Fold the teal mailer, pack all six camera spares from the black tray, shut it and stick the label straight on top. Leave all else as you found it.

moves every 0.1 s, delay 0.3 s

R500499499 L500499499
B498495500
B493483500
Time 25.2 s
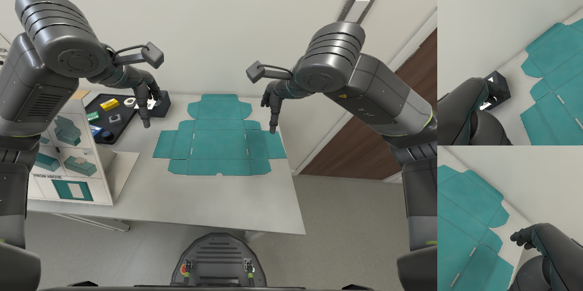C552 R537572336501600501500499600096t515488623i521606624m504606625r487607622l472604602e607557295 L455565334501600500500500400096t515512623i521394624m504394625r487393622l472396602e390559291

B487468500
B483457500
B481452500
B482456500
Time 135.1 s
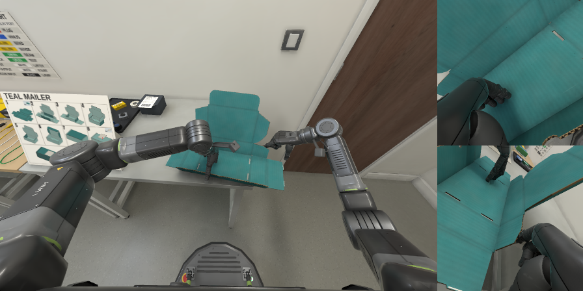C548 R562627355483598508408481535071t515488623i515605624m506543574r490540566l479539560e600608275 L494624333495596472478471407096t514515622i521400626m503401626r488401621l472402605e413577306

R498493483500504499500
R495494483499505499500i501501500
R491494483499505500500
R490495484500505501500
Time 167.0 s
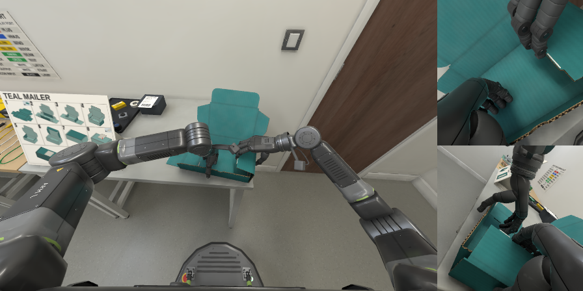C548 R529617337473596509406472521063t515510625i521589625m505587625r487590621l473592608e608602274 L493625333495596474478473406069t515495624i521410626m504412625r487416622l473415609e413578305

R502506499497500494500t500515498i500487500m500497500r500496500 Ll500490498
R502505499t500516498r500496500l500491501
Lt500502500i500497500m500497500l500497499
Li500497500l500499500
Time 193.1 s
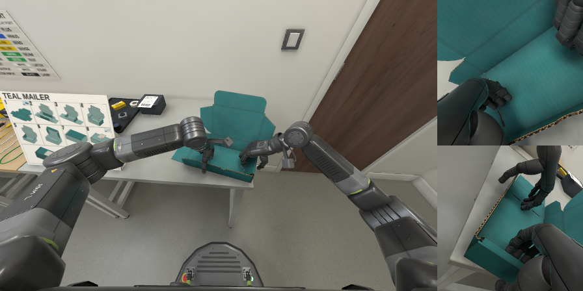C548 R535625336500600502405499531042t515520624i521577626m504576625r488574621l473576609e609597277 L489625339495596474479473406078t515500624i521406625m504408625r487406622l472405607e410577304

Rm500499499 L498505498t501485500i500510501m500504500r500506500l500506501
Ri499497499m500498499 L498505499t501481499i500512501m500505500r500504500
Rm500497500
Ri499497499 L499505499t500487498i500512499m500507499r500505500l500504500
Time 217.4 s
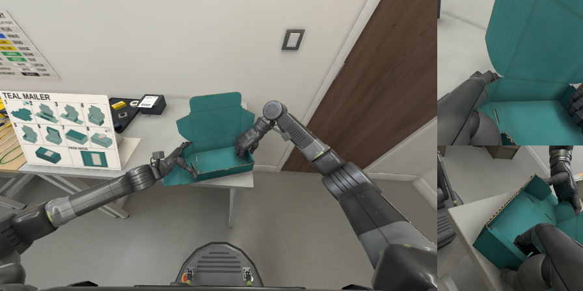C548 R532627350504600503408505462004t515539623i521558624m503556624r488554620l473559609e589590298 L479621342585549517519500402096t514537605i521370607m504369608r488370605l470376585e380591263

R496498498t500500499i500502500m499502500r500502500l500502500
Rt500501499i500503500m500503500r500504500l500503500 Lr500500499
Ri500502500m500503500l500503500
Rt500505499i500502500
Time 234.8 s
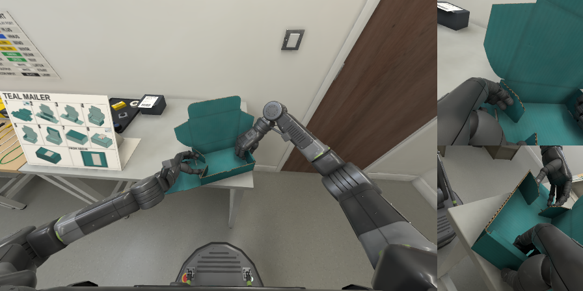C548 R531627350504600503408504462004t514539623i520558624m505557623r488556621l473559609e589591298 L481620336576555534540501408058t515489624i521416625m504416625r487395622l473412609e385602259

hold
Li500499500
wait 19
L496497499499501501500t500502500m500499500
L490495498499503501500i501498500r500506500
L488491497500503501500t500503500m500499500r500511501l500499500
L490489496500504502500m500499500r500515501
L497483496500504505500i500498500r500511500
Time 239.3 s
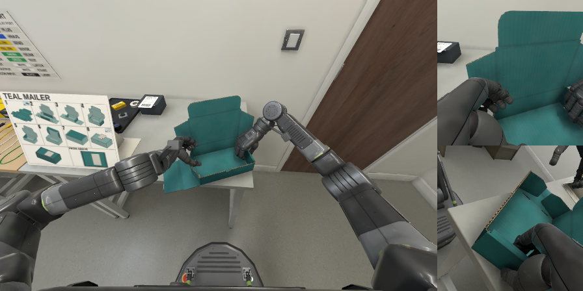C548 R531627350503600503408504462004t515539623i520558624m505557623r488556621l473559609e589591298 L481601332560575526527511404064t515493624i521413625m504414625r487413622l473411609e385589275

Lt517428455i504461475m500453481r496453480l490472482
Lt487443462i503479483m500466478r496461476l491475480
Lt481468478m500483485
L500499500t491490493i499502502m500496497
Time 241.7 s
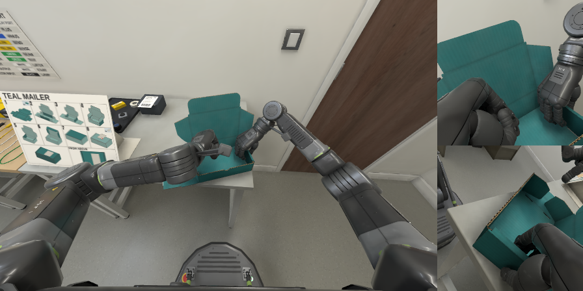C548 R531627350503600503408504462004t515539623i520559624m505557623r488555621l473559609e589591298 L503598335539587530505530405000t523456584i518454624m507457575r490460567l478461560e407589296

L540507500510508512500t498499498e538494514
L539510500510507511500e536494511
L534510500508506508500t499500499e531496508
L526510501505504506500
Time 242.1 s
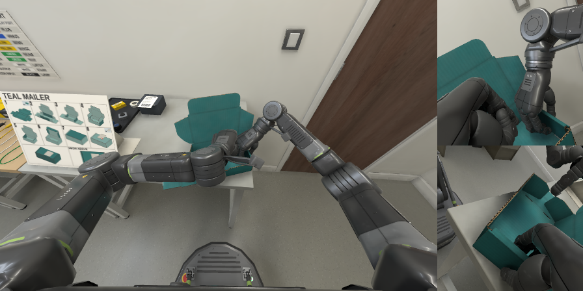C548 R531627350503600503408504462004t515539623i520559624m505557623r488555621l473559609e589591298 L517599336528589536489540409000t522456582i518453624m507457575r490460567l478461560e423587304

L518511502503503503500
L513512502
L508513502
L505510502
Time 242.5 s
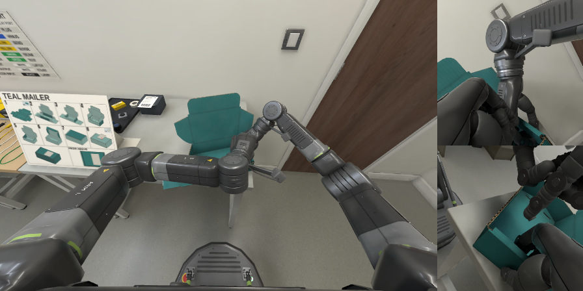C548 R531627350503600503408504462004t515539623i520559624m505557623r488555621l473559609e589591298 L530604338520588543477547415000t521456580i518453624m507457575r490460567l478461560e437586308

L502507502
hold
hold
hold
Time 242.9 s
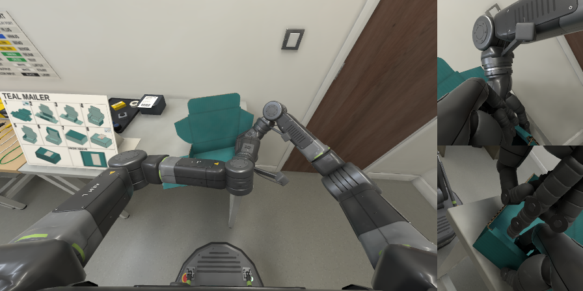C548 R531627350503600503408504462004t515539623i520559624m505557623r488555621l473559609e589591298 L533609339520588543477547415000t521456580i518453624m507457575r490460567l478461560e439588307

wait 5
L498501498
Rt502526488i500490497m500489495r500496498 L497503497
L496504496
L497504497
L498504498
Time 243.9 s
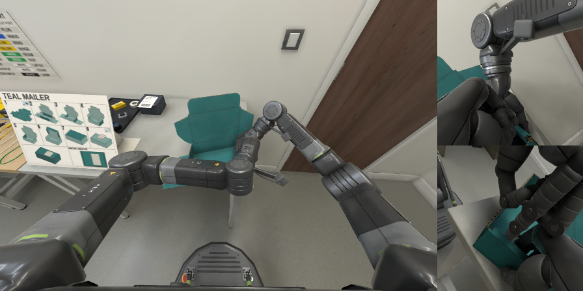C548 R531627350503600503408504462004t515540623i520559624m505557623r488555621l473559609e589591298 L533609338521588543477547415000t521456580i518453624m507457575r490460567l478461560e438589306

L499504499
L499503500
L499503499
L499503499m499500500
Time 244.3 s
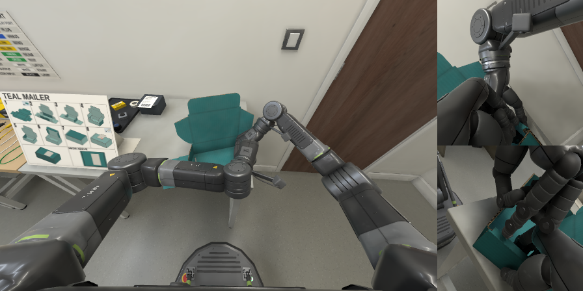C548 R531627350503600503408504462004t515539623i521559624m504557623r488555621l473559609e589591298 L532611338521588543477547415000t521456580i518453624m507457575r490460567l478461560e437590306

L499504500
L499505500i499499500
L499506500
L499506500
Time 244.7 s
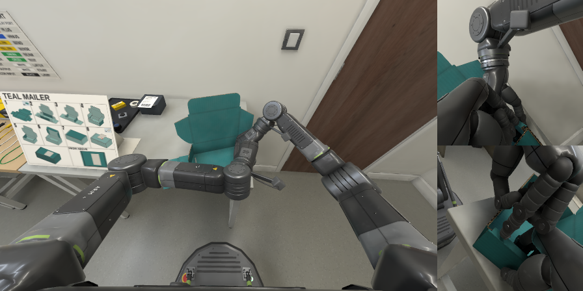C548 R531627350503600503408504462004t515540623i521559624m504557623r488555621l473559609e589591298 L532612338521587544477548415000t521456580i518453624m506457575r490460567l478461560e437591306

L499507500i499498501
L499508500i499497501e500499500
R500502499 Li499498501m501499499
hold
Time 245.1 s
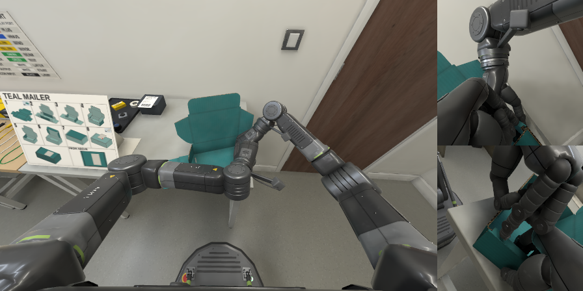C548 R531627350503600503408504462004t515540623i521559624m504557623r488555621l473559609e589591298 L532613338521587544477548416000t521456580i517453624m506457574r490460567l478461560e437591306

L499508501
Lm500500501
hold
Rt501526487i500490496m501489494r500497499
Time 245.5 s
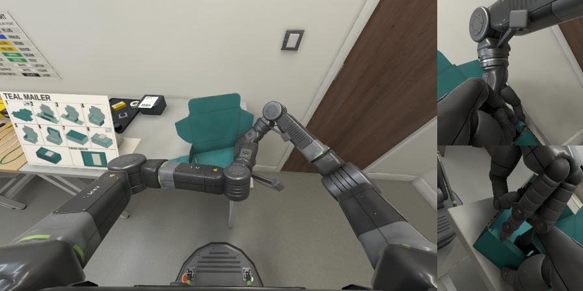C548 R531627350503600503408504462004t515539623i521559624m504557623r488555621l473559609e589591299 L532613338522587544477549416000t521456580i517452625m506456574r490460567l478461560e437590306

L499509501m500501501
L499510501
L499511501
L499512501m499500500
L499513501
L499514501
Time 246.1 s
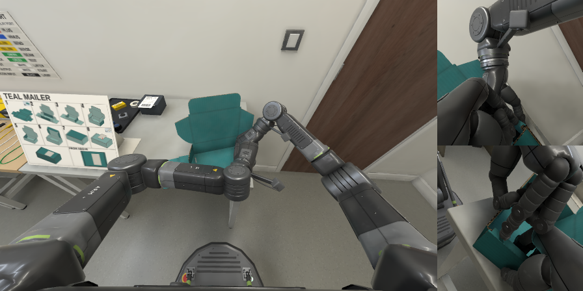C548 R531627350503600503407504462004t515539623i521559624m505557623r487556621l473559609e589591299 L532613338522587545477549416000t521456580i517452625m506457575r490460567l478461560e437591306

L499515501m500499499
hold
hold
Li500501500
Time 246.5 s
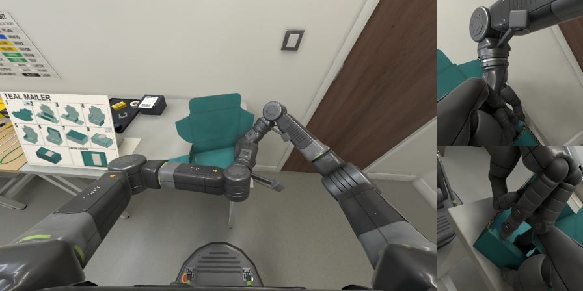C548 R531627350503600503407504462004t515539623i521559624m505557623r487556621l473559609e589591299 L533613338522587545477549416000t521456580i517451625m506457575r490460567l478461560e437591306

hold
L498515502i500502499
hold
hold
R499502499500500499500 Li500501500
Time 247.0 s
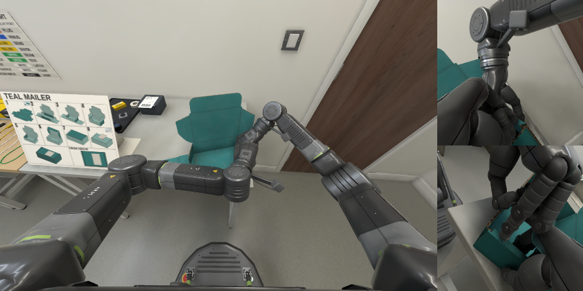C548 R531627351504600503407504462004t515539623i521559624m505557623r487556621l473559609e589591299 L533613338522586545477550416000t521456580i517450625m506456574r490460567l478461560e437591306

R499502499500500498500 L499516502
R499502499501500496500
R499502499501499496500 L498516503i501506498
R499503499501499496500
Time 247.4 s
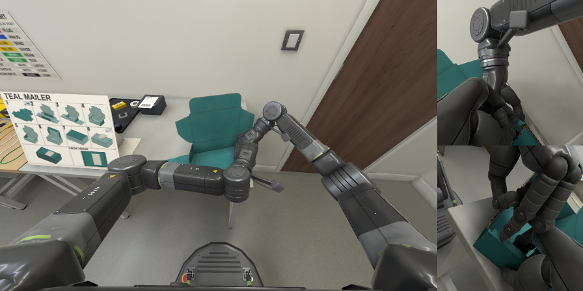C548 R531627351504600503407505463004t515539623i521559624m505557623r487556621l473559609e589591299 L533613338522586545477550416000t521456580i517450625m506456574r490460567l478461560e437591306

R499503499501500496500 L498517503i501507498
hold
R499503500500500498500 Li501507498
Li501505498
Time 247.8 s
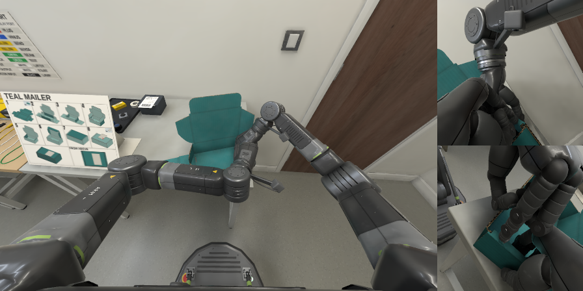C548 R531627351508599505408510462004t515539623i521559624m505557623r487555621l473559609e589590299 L533613338522586545477550416000t521456580i517450625m506456574r490460567l478461560e437591306

hold
Li501507497
Li501507497
Li502510496
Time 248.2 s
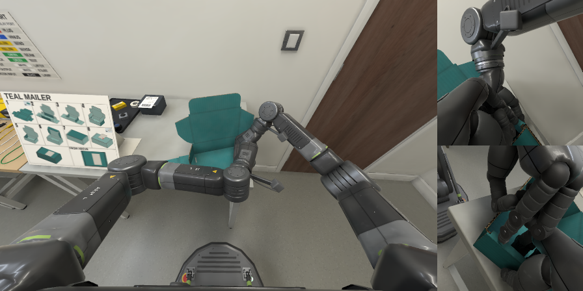C548 R531627351511599506408513463004t515539623i521559624m505557623r487555621l473559609e588590300 L532613338522586546477550416000t521456580i517450625m506456574r490460567l478461560e437591306

hold
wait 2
Li501510496
hold
Li502511496
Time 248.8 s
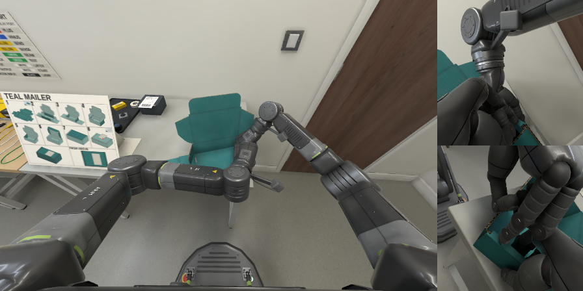C548 R531627351511599506408513463004t515539623i521559624m505557623r487555621l473559609e588590300 L532613338522586546478550416000t521456580i517451625m506456574r490460567l478461560e437591306

hold
Li502510496
Li501508497
Li501508497
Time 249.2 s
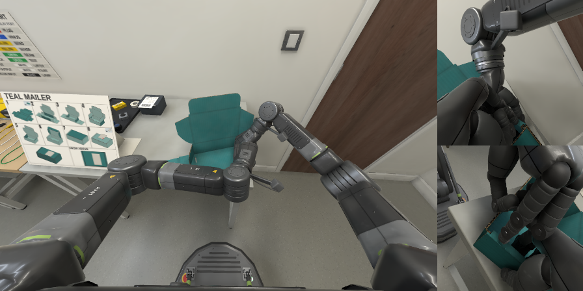C548 R531627351511599506408513463004t515539623i521559624m505557623r487555621l473559609e588590300 L532613338522586546478550416000t521456580i517452625m506456574r490460567l478461560e437591306

Lm501500500
hold
hold
hold
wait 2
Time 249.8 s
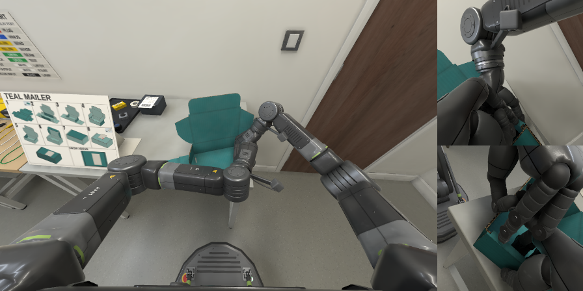C548 R531627351512599506408513463004t515539623i521559624m505557623r487555621l473559609e588590300 L532613338522586546477550416000t521456580i517452625m506457575r490460567l478461560e437591306

Lm499501501
L499516501
L499515501
L499512501
L499509500
L499505500m501499499
L499501500
R500503499 L499498500
L499496499
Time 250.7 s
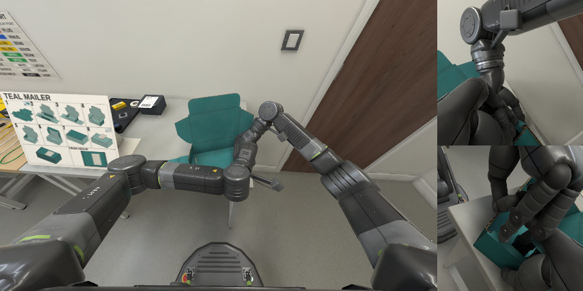C548 R531627350511599506408513463004t515539623i521559624m505557623r487555621l473559609e588590300 L532613338522587545477549416000t521456580i517452624m506457575r490460567l478461560e437591306

L499496499i501505498
Li500502499
Li500499500m500500501
hold
